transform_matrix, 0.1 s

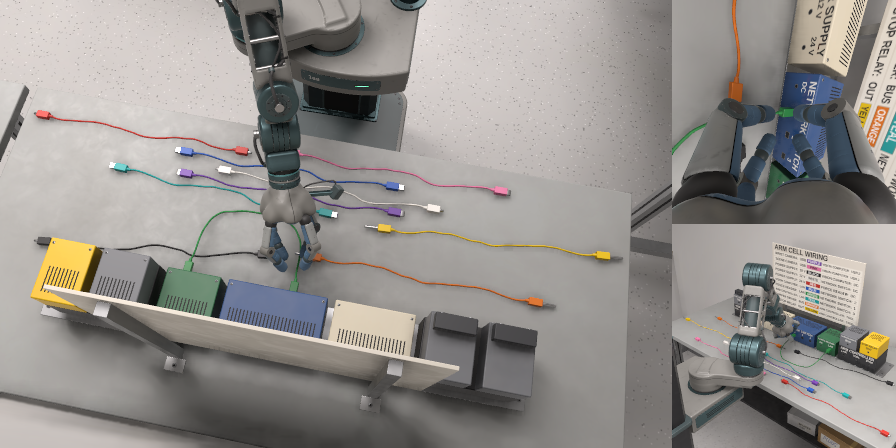R 602 23 87, 68 20 -71, 67 -58 47, 40, tips 0 -29 157, 30 0 157, 0 30 157, -29 0 157. Base. Camera 927 152 1248, -33 -5 -94, -17 98 1
matrix: 0.317 0.666 0.675 0.602 0.793 -0.577 0.197 0.023 0.521 0.473 -0.711 0.087; gripper: 0.040; thumb: 0.000 -0.029 0.157; index: 0.030 0.000 0.157; middle: 0.000 0.030 0.157; ring: -0.029 0.000 0.157
base: 0.000 0.000 0.000

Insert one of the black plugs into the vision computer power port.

matrix: 0.175 0.756 0.631 0.587 0.836 -0.453 0.311 0.011 0.521 0.473 -0.711 0.091; index: 0.029 0.000 0.157; ring: -0.030 0.000 0.157
